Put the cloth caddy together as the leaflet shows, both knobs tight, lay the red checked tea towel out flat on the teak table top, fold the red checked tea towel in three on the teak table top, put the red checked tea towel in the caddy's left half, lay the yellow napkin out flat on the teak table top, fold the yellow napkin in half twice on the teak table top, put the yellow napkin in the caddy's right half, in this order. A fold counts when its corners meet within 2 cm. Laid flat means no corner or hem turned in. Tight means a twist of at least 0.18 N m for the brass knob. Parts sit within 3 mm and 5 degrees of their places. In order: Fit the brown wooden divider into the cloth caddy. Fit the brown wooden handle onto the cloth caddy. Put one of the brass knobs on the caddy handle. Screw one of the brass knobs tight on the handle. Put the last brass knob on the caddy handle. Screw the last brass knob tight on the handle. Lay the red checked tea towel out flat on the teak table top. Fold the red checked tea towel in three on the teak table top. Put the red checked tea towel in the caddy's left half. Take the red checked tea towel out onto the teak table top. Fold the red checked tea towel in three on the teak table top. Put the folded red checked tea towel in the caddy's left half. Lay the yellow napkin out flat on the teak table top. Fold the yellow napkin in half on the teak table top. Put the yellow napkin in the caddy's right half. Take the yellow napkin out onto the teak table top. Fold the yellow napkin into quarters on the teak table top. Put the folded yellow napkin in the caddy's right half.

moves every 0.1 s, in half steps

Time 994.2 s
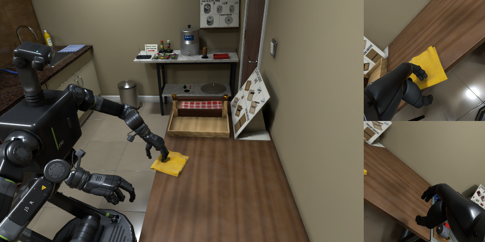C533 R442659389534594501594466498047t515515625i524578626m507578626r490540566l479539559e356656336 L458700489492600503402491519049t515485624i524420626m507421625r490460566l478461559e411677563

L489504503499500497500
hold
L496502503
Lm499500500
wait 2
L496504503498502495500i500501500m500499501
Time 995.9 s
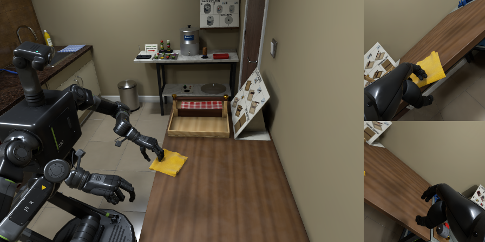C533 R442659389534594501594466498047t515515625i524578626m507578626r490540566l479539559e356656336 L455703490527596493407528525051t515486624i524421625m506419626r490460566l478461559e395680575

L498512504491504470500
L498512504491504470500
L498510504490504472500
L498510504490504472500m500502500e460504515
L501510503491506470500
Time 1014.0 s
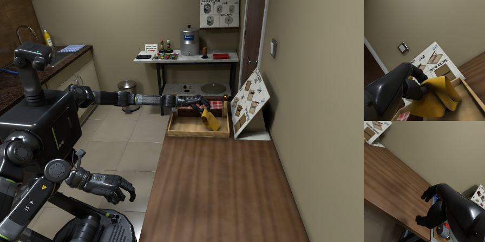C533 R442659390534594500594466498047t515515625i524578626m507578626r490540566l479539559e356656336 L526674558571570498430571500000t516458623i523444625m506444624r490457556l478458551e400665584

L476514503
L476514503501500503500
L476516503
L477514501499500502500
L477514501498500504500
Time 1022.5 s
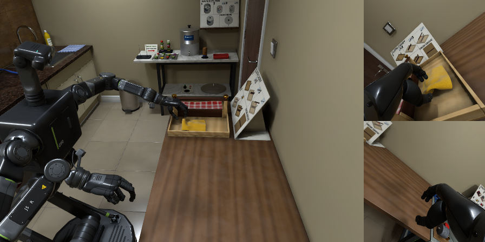C533 R442659390534594500594466498047t515515625i524578626m507578626r490540566l479539559e356656336 L489683562538592499408538501041t515481625i524425626m507425626r490459566l478460559e379642601

L496450487t500503500i500497500m500497500
L496450487t500502500i500499500m500499500
L496450487t500503500i500497500m500497500
L495450484i500499500
L496452482t500502500i500497500m500497500
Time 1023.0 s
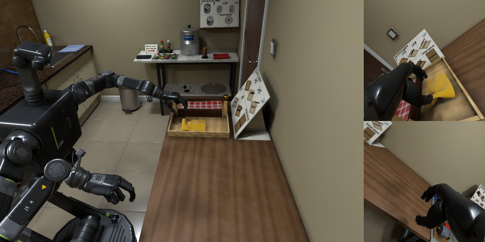C533 R442659390534594500594466498047t515515625i524578626m507578626r490540566l479539559e356656336 L488671558538592500408538501047t515484625i524422626m507422626r490459566l478460559e379639602

L496456482
L498472487
hold
L500496500
hold
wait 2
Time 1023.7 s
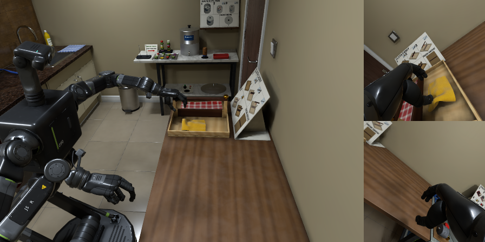C533 R442659390534594500594466498047t515515625i524578626m507578626r490540566l479539559e356656336 L488666556538592499408538501050t515485625i524421626m507420626r490459566l478460559e380639602

L504500497499494502500i500501500m499501500
L509500496499488502500
L516498490500482504500m500501500
L520498488498478508500t500499500
L524498488497472510500i500501500m500501500
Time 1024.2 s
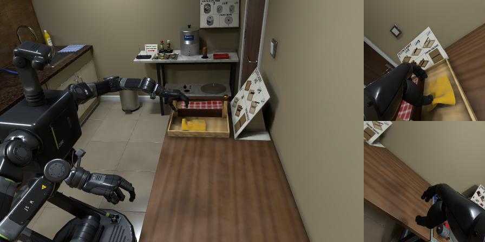C533 R442659390534594500594466498047t515515625i524578626m507578626r490540566l479539559e356656336 L491666555534594503407534488049t515485625i524421626m506421626r490459566l478460559e386646598

L526498489497468510500t500498500i500502500m500502500
L526498489497466510500t500495499i499503499m500503499
L525500491499466511500t500498500i500502500m500502500
L525500491499466511500t500496500i500502500m500502500
L525502491497466510500t500499500
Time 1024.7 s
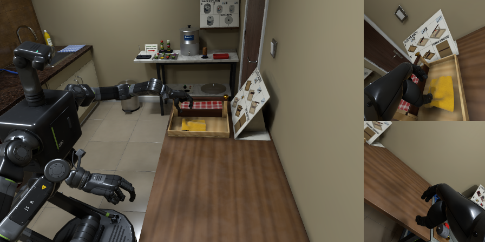C533 R442659390534594500594466498047t515515625i524578626m507578626r490540566l479539559e356656336 L497667553524597509412525461041t515481625i524425625m506425625r490459566l478460559e403655587

L525500491497466510500t500496500i500502500m500502500
L525500491497468510500t500500499i499500500m500501500
L524500492497468510500t500501500i500501500
L525502495495466509500t500501500
L524504497494466508500t500495500i500502500m500502500
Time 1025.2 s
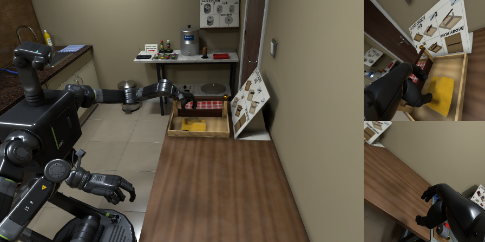C533 R442659390534594500594466498047t515515625i524578626m507578626r490540566l479539559e356656336 L502668552513599510425516436039t515480624i524426625m506426625r490459566l478460559e416657574

L523506499492466507500t500498500i500502500
L523512503493466505500t500497500i500502500e535490459
L526514507493468505500t500501500i500502500m500501500
L527516509493468505500t500497500m500502500
L527518509490468506500t500499500
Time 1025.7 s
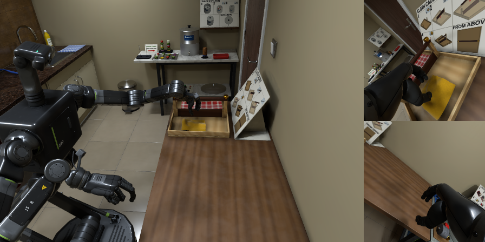C533 R442659390534594500594466498047t515515625i524578626m507578626r490540566l479539559e356656336 L509671553505600506445507417033t515476624i524429625m506429625r490459566l478460559e425655563

L526522511490466506500t500497500i500501500
L525520513491466504500t499500500i500501500m500501500
L520520513493470505500t500497500i500502500m500502500
L518518514494474503500t500501500i500499500m500501500
L514516512496478503500i500501500
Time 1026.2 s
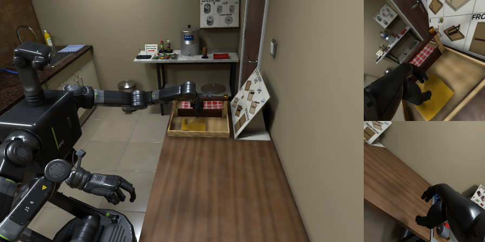C533 R442659389534594500594466498047t515515625i524578626m507578626r490540566l479539559e356656336 L514677555499600499469499405030t515475624i524430625m506431625r490459566l478460559e432651553

L511510510496484503500
L505504507
hold
L499498502501500498500
L497498501
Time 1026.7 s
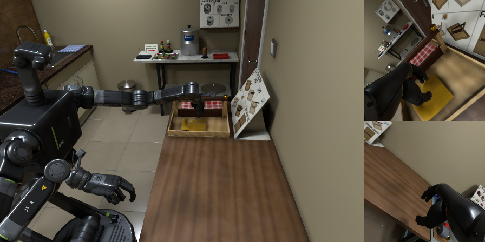C533 R442659390534594501594466498047t515515625i524578626m507578626r490540566l479539559e356656336 L515678556499600498474498403030t515476624i524431625m506431625r490459566l478460559e434650550

hold
hold
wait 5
L500504504500498500500i500499500m500499500
L502510505t500502500i500497500m500497500
L503518504500496500500
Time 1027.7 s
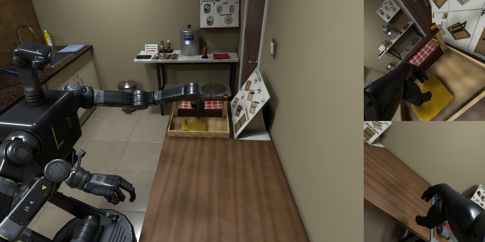C533 R442659390534594501594466498047t515515625i524578626m507578626r490540566l479539559e356656336 L515680557499600498475498403033t515477624i524429625m506429625r490459566l478460559e434650549

L504526502498494499500t500503500i500497500
L504534505498492499500t500503500i500498500m500498500
L504536505500492500500i500498500m500498500
L503536504500494500500t500503500i500497500m500497500
L501536503500494500500i500498500
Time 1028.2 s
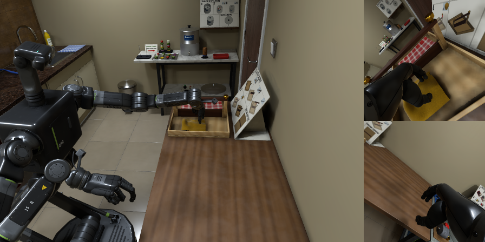C533 R442659389534594501594466498047t515515625i524578626m507578626r490540566l479539559e356656336 L517689557499600497481497402041t515481624i524425625m506425625r490459566l478460559e434652546

L499534502
L499532502500496500500
L499524502
L499518502
L499508502
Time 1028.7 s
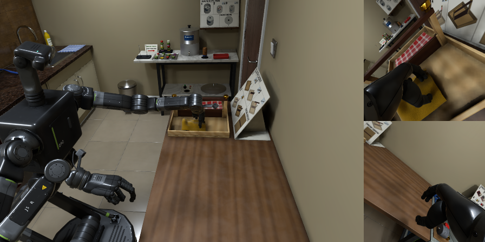C533 R442659390534594501594466498047t515515625i524578626m507578626r490540566l479539559e356656336 L517696558499600497483497402042t515482624i524425625m506425625r490459566l478460559e434654544

hold
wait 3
L499500502
hold
L497500501
L498500499
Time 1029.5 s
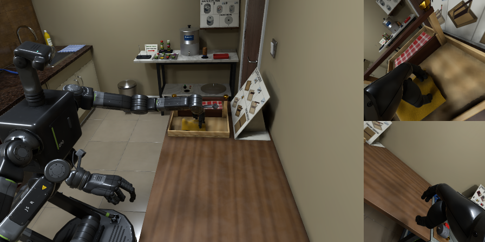C533 R442659389534594501594466498047t515515625i524578626m507578626r490540566l479539559e356656336 L517696558499600497483497402042t515482624i524425625m506425625r490459566l478460559e434654544

L497502501
hold
L499502502
hold
L497502501
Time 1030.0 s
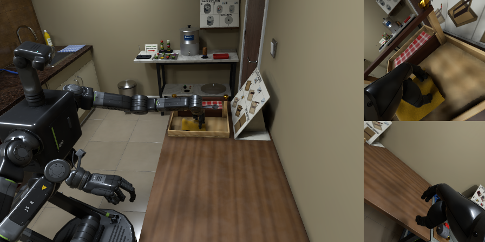C533 R442659389534594501594466498047t515515625i524578626m507578626r490540566l479539559e356656336 L517697558499600497483497401042t515482624i524425625m506425625r490459566l478460559e434654544

Lt500502500i500498500m500498500
L499502502
Li500498500m500498500
L499500502m500498500
Lt501503500i500497500m500496500
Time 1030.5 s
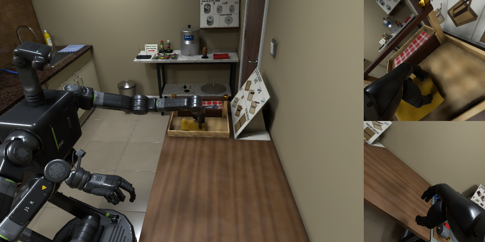C533 R442659389534594501594466498047t515515625i524578626m507578626r490540566l479539559e356656336 L517698558499600497483497401045t514483624i524423625m506423625r490459566l478460559e434654543

Lt501504500i500497500m500495500
L498500504i500498500
Lt500501500i500499500
L498500504t500502500i500497500m500496501
Lm500496501
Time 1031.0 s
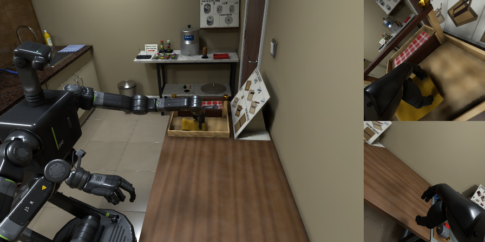C533 R442659389534594501594466498047t515515625i524578626m507578626r490540566l479539559e356656336 L517698558499600497483497402053t515487624i524420625m506419625r490459566l478460559e434654544

Lt500503500i500494500m500494501
L498502504i500495500
Li500495500m500495500
L498500504
Lt500503500i500496500m500495500
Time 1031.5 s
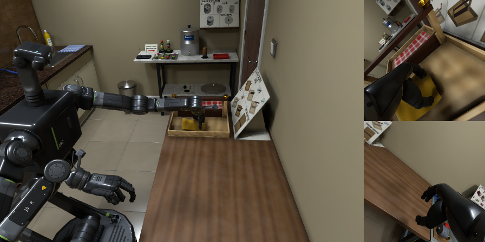C533 R442659389534594501594466498047t515515625i524578626m507578626r490540566l479539559e356656336 L517698558499600498483497402060t515489624i524414625m506414625r490459566l478460559e434654544

L498500504
L498500504t500504500i500495500m500494500
L498500504
L500500504t500504500i500495500m500494500
hold
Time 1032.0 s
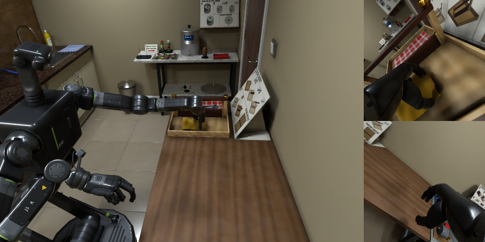C533 R442659389534594501594466498047t515515625i524578626m507578626r490540566l479539559e356656336 L517698559499600498483497401071t515494624i524408625m506409625r490459566l478460559e434654544

L498500504i500498500m500496501
hold
Li500502500m500498501
Li500503500
Li500503500m500499500
hold
Lm500499500
Lm500500501
hold
L499498502
L497492501
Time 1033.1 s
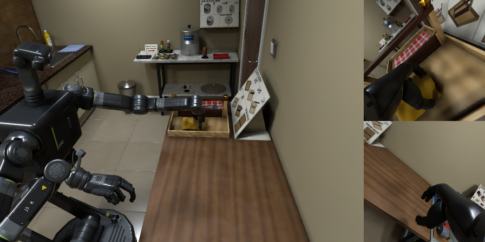C533 R442659389534594501594466498047t515515625i524578626m507578626r490540566l479539559e356656336 L517698559499600498483498401071t515496624i524410625m507410626r490459566l478460559e434654544

L496486500m499500500
L496476500
L496466500t500497500i500503500m500502499
L497462496508500497500t500496500i500505500m500505499
L499464493518502496500t500494500i500505500m501507500
